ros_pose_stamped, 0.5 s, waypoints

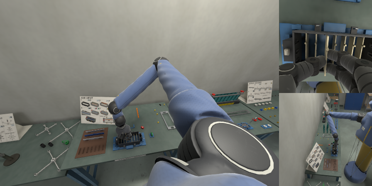R 517 -245 85, -3 -7 -100, -51 -86 8, 0, tips 0 -9 175, 15 10 177, -15 10 177. Base. Camera 123 -64 876, 61 -52 -60, -65 -76 0
pose: {position: {x: 0.5173, y: -0.2453, z: 0.0845}, orientation: {x: 0.963, y: -0.266, z: -0.007, w: 0.039}}
gripper: {position: 0.0000}
thumb: {thumb_x: 0.0000, thumb_y: -0.0091, thumb_z: 0.1748}
index: {index_x: 0.0152, index_y: 0.0098, index_z: 0.1775}
middle: {middle_x: -0.0152, middle_y: 0.0096, middle_z: 0.1773}
base: {forward: 0.0000, left: 0.0000, turn_left: 0.000}

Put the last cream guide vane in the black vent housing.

pose: {position: {x: 0.5167, y: -0.2457, z: 0.0638}, orientation: {x: 0.963, y: -0.266, z: -0.011, w: 0.036}}
thumb: {thumb_x: 0.0000, thumb_y: 0.0150, thumb_z: 0.1618}
index: {index_x: 0.0152, index_y: -0.0139, index_z: 0.1655}
middle: {middle_x: -0.0152, middle_y: -0.0127, middle_z: 0.1660}
base: {forward: -0.0001, left: -0.0001, turn_left: 0.000}
